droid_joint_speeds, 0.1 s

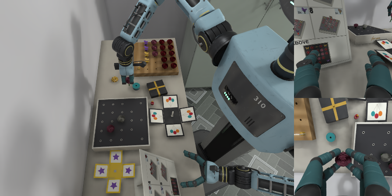R joints -15 113 -14 118 98 -55 -45, 357 -413 913, -1 -1 -100, 33 94 -1, 10, tips 19 -13 130, 19 14 130, -19 13 130, -19 -13 130. L joints -47 30 -30 117 -146 -14 -125, 275 63 816, 80 -54 -26, -56 -83 0, 112, tips 19 66 131, 19 -66 131, -19 -66 131, -19 66 131. Torso joints 732. Base. Camera 483 142 1642, -20 -49 -85, -92 39 -1

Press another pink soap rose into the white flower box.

[-1.38, 0.62, 1.35, -0.50, 0.41, 0.13, 0.19, 1.00, 0.000, 0.000, 0.000, 0.000, 0.000, 0.000, 0.000, 0.000, 0.000, 0.000, 0.000, 0.000, 0.00, 0.00, 0.00, 0.00, 0.00, 0.00, 0.00, 0.00, 0.000, 0.000, 0.000, 0.000, 0.000, 0.000, 0.000, 0.000, 0.000, 0.000, 0.000, 0.000, 0.000, 0.000, 0.000, 0.00]
